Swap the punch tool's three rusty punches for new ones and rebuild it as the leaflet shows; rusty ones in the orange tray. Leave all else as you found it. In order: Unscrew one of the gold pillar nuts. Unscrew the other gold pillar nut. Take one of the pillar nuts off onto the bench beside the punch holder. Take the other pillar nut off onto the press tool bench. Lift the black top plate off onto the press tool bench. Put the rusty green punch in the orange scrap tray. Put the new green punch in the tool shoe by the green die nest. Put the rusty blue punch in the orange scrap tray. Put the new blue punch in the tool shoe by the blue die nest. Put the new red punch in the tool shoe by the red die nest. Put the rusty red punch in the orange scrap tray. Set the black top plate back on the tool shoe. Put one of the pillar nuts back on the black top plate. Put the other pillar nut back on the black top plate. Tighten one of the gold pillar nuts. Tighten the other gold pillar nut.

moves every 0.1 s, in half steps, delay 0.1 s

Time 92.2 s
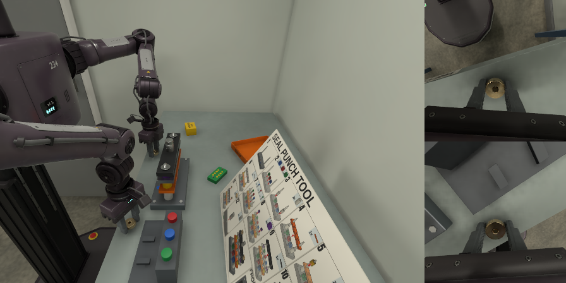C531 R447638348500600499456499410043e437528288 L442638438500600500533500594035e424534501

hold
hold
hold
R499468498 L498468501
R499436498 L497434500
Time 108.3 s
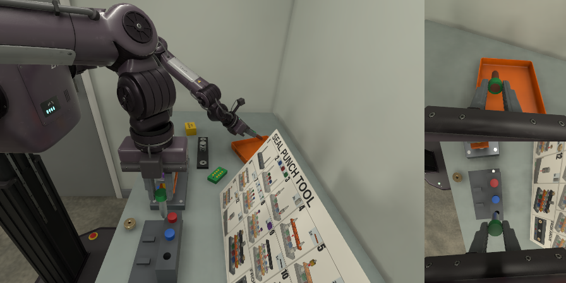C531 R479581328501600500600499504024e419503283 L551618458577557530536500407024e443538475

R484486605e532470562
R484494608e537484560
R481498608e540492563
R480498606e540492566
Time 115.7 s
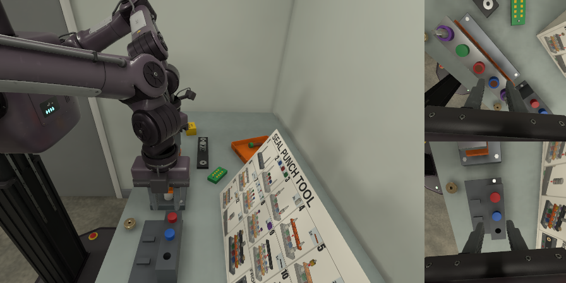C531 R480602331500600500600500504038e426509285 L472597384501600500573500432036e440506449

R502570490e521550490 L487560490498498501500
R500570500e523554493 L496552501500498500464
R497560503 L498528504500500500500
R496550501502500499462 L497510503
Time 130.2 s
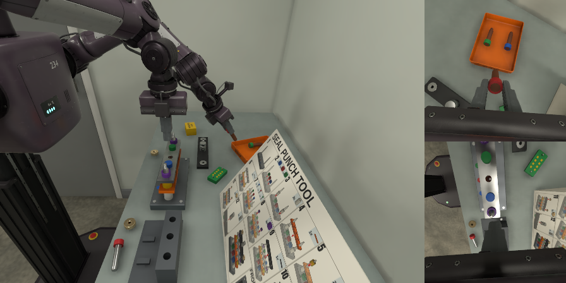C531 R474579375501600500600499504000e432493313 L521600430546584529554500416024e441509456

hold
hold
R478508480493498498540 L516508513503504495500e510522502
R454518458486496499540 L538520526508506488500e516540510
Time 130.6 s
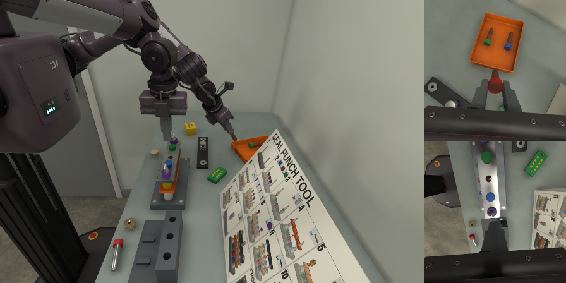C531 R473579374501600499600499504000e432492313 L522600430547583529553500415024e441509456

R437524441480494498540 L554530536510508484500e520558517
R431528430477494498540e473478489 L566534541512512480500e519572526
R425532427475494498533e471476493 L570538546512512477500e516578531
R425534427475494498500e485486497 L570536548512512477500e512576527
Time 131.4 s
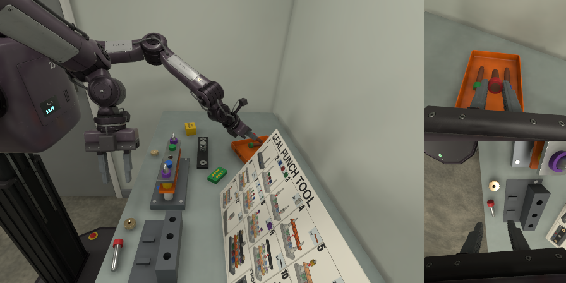C531 R445596347506592462599499514042e428488312 L550616448573561532540500409024e446535465

R482574479462500495500e549530645 L517504514504504492500e500522500
R491576486464500494500e552562642
R497580490465500493500e545588634 L496496498
R498576491466500494500
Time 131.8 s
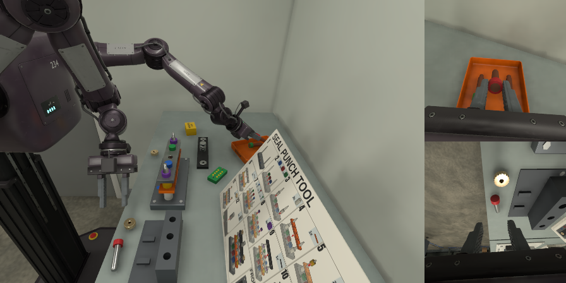C531 R443613342509577437599500514042e439496340 L554618450576557531538500407024e446539466

R498560494473500496500
R497542497482498497500
R497522497490498498500
hold
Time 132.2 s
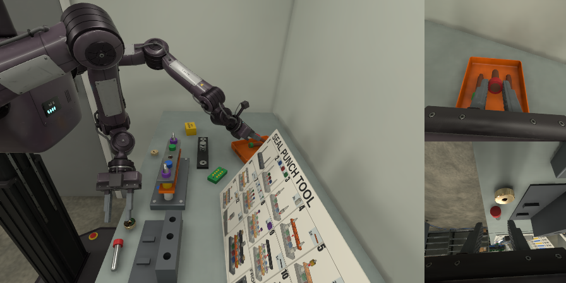C531 R443626341511564424599500515042e443514361 L554618450576557531538500407024e446539466

hold
hold
hold
hold
R499500496 L497496497
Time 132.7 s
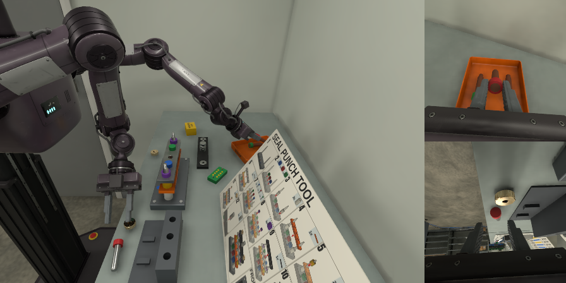C531 R443626341512564424599500515042e443516363 L554618450576557531538500407024e446539466

R498500494
hold
L497498497
hold
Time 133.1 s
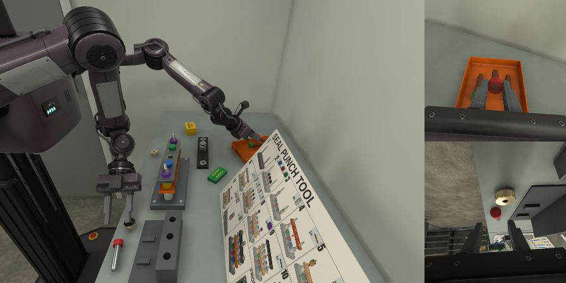C531 R443626341512564424599500515042e444516362 L554618450576557531538500407024e446539466

hold
R500510484500496500500 L496514498
R502520472500492500500 L497530497
R503524469502492499500 L497536497
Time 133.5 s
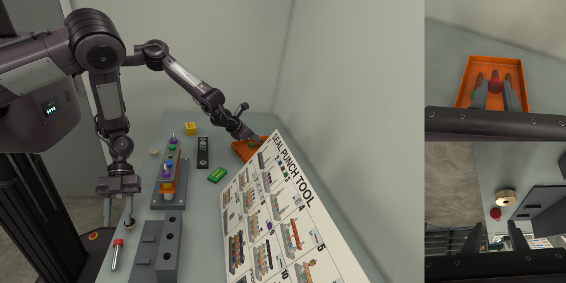C531 R443627339513564424599500517042e444516362 L554621450576557531538500407024e446540466

R504524471502494499500e514520488 L499530498500500500516e500536494
R504520473500496500500e514522486 L497520497
R503518476e513520484
R502516477e516524476
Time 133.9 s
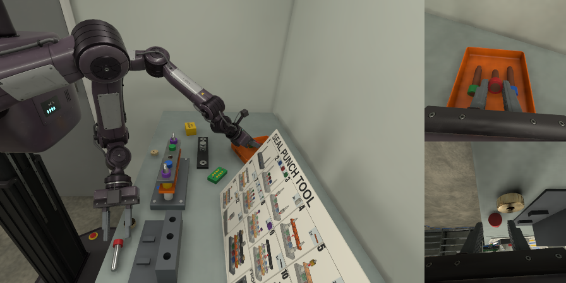C531 R444633333516564425598500521042e446520360 L554627449576557531538500407024e447546465

R502514477e520528465
R501510486e513520476
L497500500
hold
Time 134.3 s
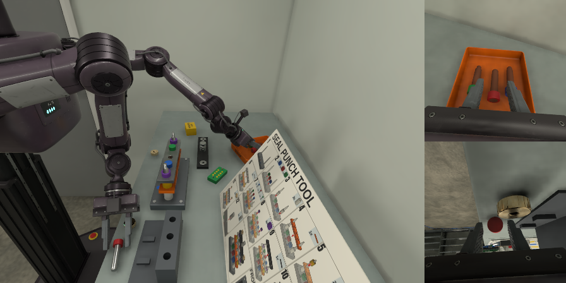C531 R445635329516564425598500521042e450525354 L554627449576557531538500407040e447546465

R497498500500498500460
R497500500500498500460
R499500498500500500460
R499500498
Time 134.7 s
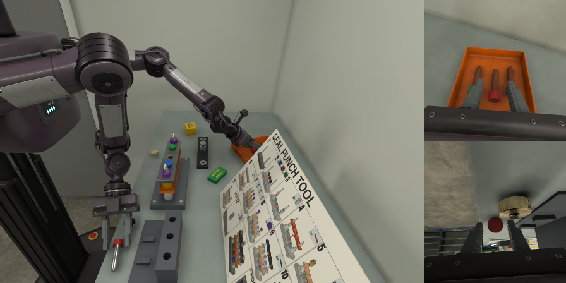C531 R445635329517564425598500522042e450525355 L554627449576557531538500407040e447546465

R499500498500500500462
hold
R497500500
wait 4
R497476503506500500500 L492468499498498501500
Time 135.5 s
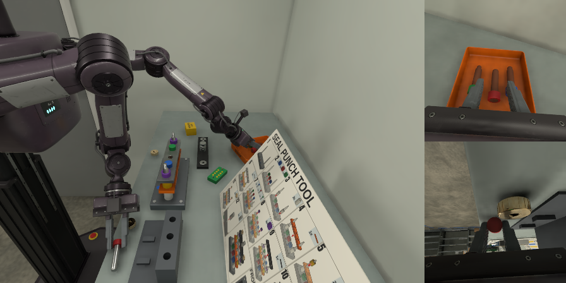C531 R445635329517564425598500522024e450526355 L554627449576557531538500407040e447546465

R498452504513502502500 L484440500498492504524
R499442511521502503500e483412446 L469440503496482511500
R500442521528502505500e474406433 L452462502491474518500
R502440530532502507500e468412409 L446478504488470520500
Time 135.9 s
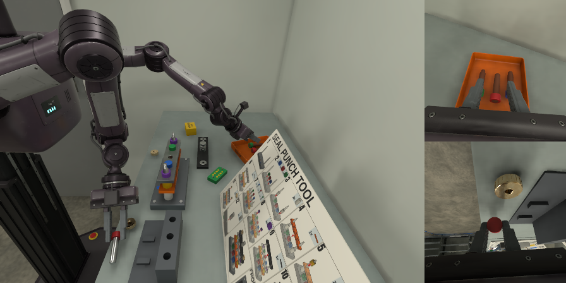C531 R445627331515571431598499521024e448514347 L551618450571561535544500410040e446541467

R503440531535504507500e460424397 L444492505487470522500
R504442533536504509500 L446498504486470520500
R505444537536504509500 L444498502486470517500
R506446542535504507500 L442500502484470519500
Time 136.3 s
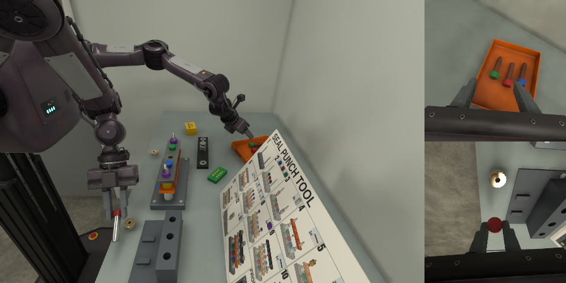C531 R446614338510587452598499519024e439496325 L540615451553574542563499422064e447540465

R509448545534504506500e462494409 L443498504483468517500
R513452552535504504500e469506419 L444498502482468515500e504490486
R515456555536504506500e478520427 L446498501482470515500e502478490
R518458558536506506500e490530438 L446496501480470514500e500474497
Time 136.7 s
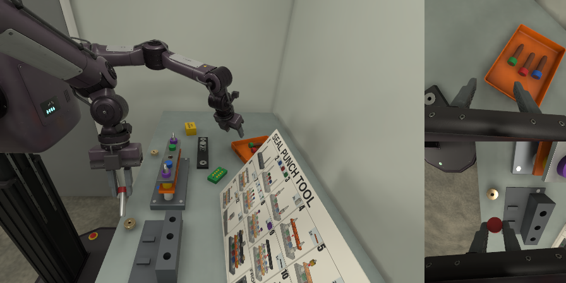C531 R449602350504598481599499515024e428494301 L526615451531586541581499441064e447537464

R520460561536506506500e494530453 L443496501479470512500e497472505
R524464566535506504500e497524469 L446494501481470511500e493472511
R524466572535506504500e499522477 L446496501479470510500e492476515
R524464572535506504500 L448496500476470509500e488480526
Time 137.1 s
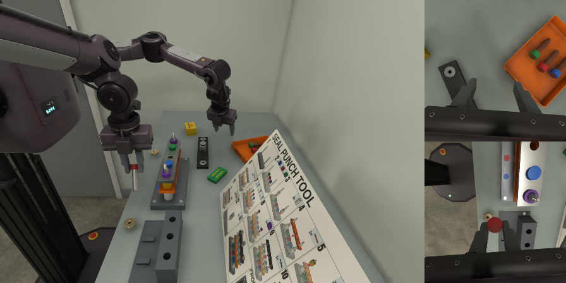C531 R454595362500600505599499511024e426498294 L517614451516593534591499458064e446532467

R525464570537506503500 L448494500477470507500e485476531
R525466570537506503500 L449494499477472507500e482476534
R527468569537504503500 L448494497477472507500e478482539
R530482566534504500500 L451494497477470504500e474480543
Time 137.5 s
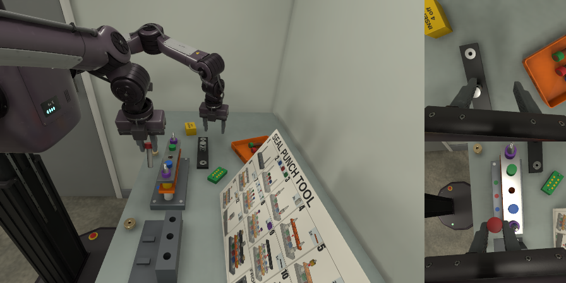C531 R460587378498595532600500507024e427504289 L506613451505598519598499480064e442526475

R533498561531504500500 L453496497477472501500e469478544
R530512551524502501500 L461494497482478500500e473482536
R527516538518500500500 L472494498487484500500e480484522
R514512520 L485496497493490501500
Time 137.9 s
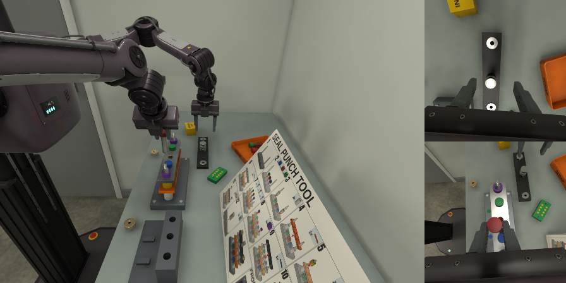C531 R468586391498585553600499504024e431510289 L496612451501600504600499500064e435522486

R503504503503500500500 L493498498
hold
R496498498
hold
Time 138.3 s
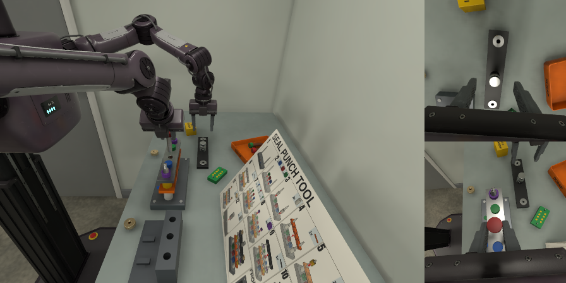C531 R470588393498583556600499504024e433512290 L494612450501600501600499505064e433520487

hold
R497498500 L498500501
R496498501
hold
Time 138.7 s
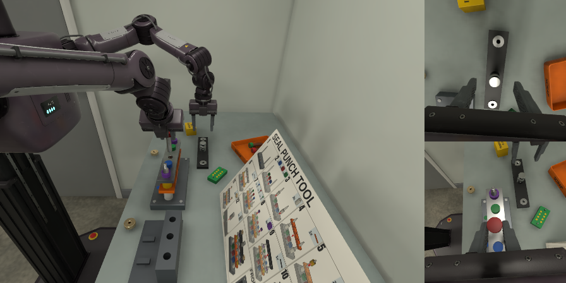C531 R470588394498583556600499504024e433512290 L494612451500600501600500505064e433520487

hold
hold
R498510501
R498522504
R498526504
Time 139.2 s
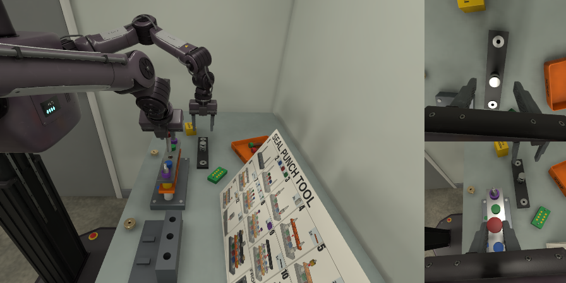C531 R469589394498583556600499505024e433513290 L494612451500600501600499505064e433520487

R498522501
R497510500
R496502498
hold
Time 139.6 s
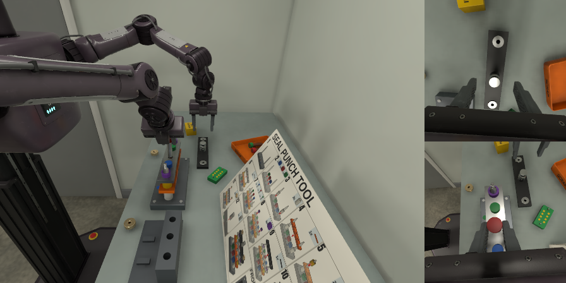C531 R470594395498583556600499505024e435515291 L494612451500600501600500505064e433520487

hold
R498500501
R500502503
R500510500
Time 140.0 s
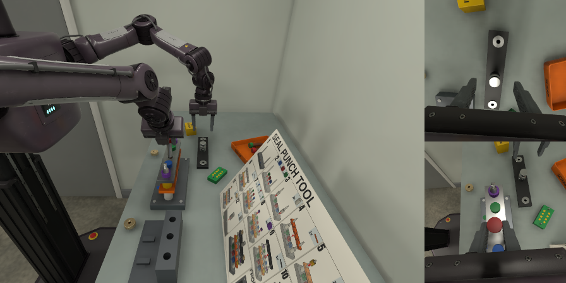C531 R470594395498583556600499505024e435515291 L494612451500600501600499505064e433520487

R499516498
R497518500
R497518500
R497510500
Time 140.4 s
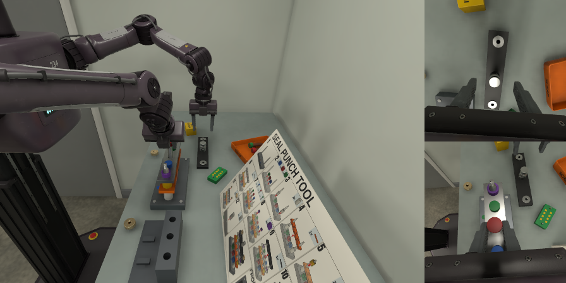C531 R470598395498583556600499505024e436516291 L494612451500600501600500505064e433520487

hold
hold
R499510498
R499522498
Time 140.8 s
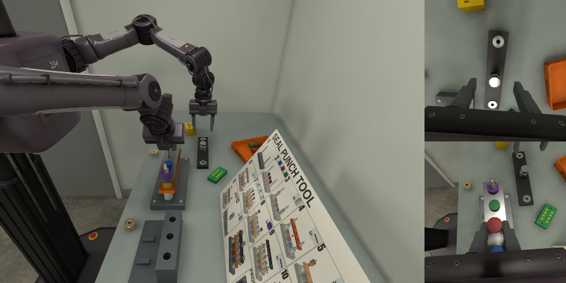C531 R470599395498583556600499505024e437517292 L494612451500600501600500505064e433520487

R499526498
R497526500e509508508
R497526500e509508508
R497522500500500500514e508510506
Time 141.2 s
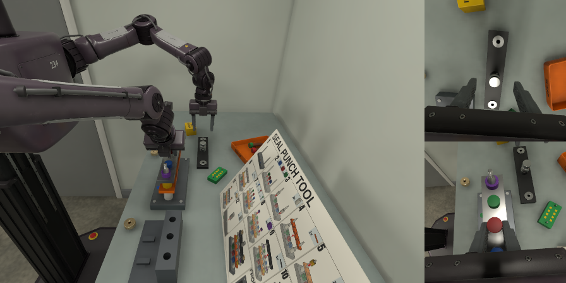C531 R470605395498583556600499505024e438519292 L494612451500600501600500505064e433520487

R497514497e505508503
R497506497 L497498500
hold
hold
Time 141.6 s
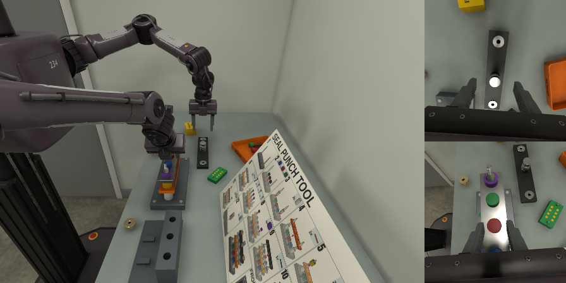C531 R470607395498582557600499505038e439520293 L494612451501600501600499505064e433520487

hold
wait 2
R496474498 L498520488
R493446495497500500513 L500542479
R490438482485498497500 L501558476
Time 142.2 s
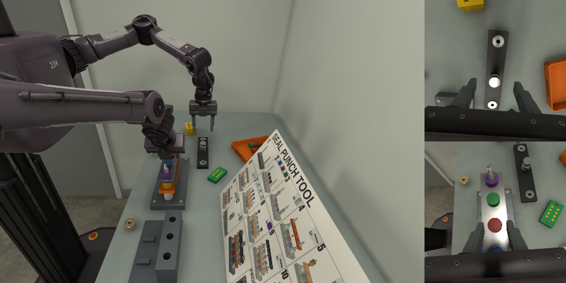C531 R470605395498583556600500505038e438520292 L494614450500600501600499505064e434521487

R483450467472494498500e488438526 L499564480
R479468463465492498500 L498566488
R478482458461490497500 L499562496499500498500
R480488457462490495500 L499554498
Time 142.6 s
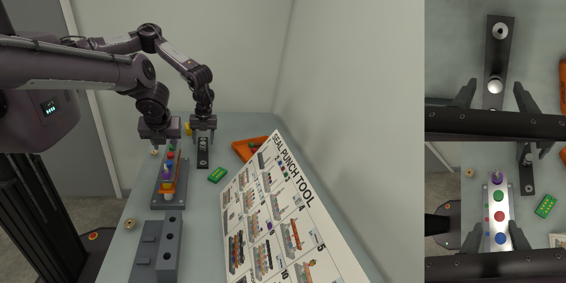C531 R467595389497591541600499508051e435508296 L495628446500600501600500505064e438529484

R480490457462492495500 L497542500500500500460
R480490457464490494500 L497522500500500500460
R482488460466484494500 L497506500499500498460
R484492469476476497500
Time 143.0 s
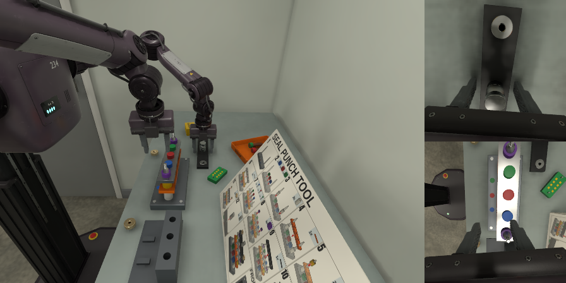C531 R463593380499599514599499516051e434498305 L495638445500600500600500505064e439534482

R488496476486468496500e490476522 L497498500500500500460
R490498479493462498500 L499498498500500500460
R493498485496462498500 L499498498500500500490
R494500490499464498500 L499498498500500500490
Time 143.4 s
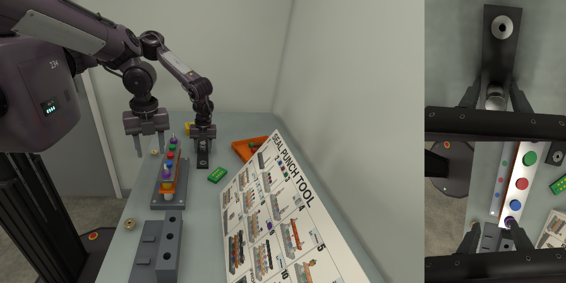C531 R461591374500600501592500538051e431493309 L495638446501600500600499505048e439534483

R492500491500466500500 L499498498500500500490
R494500492500468500500
R494500490500464500500
R491500484500436500500e485488497
